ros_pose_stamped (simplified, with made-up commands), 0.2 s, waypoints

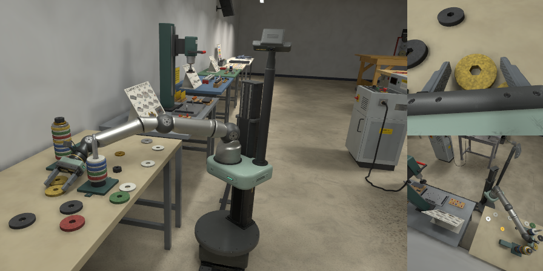R 919 -114 29, 79 37 -49, 42 -91 0, 83. Base. Camera 1170 996 601, -65 -69 -33, -74 67 3
pose: {position: {x: 0.9187, y: -0.1141, z: 0.0289}, orientation: {x: -0.841, y: -0.186, z: -0.495, w: 0.110}}
gripper: {position: 0.0829}
base: {forward: 0.0000, left: 0.0000, turn_left: 0.000}

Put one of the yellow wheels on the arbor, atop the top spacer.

pose: {position: {x: 0.9200, y: -0.1135, z: 0.0179}, orientation: {x: -0.841, y: -0.186, z: -0.495, w: 0.110}}
